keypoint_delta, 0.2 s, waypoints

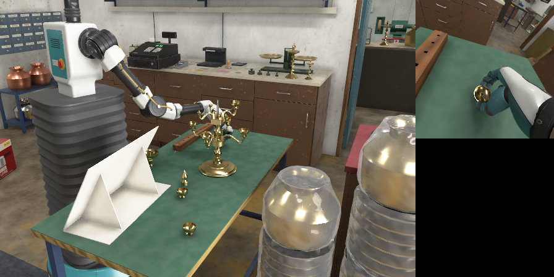R 62 706 1762, -18 96 19, 73 0 68, 38, tips 15 19 124, 24 72 125, 7 72 125, -10 40 61, -21 40 55. Base. Camera 740, 0 37 93, 100 1 0

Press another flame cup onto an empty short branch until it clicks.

R500439501512500508491500489t501520496i499490498m500490497r500500497l500501497 B500499500
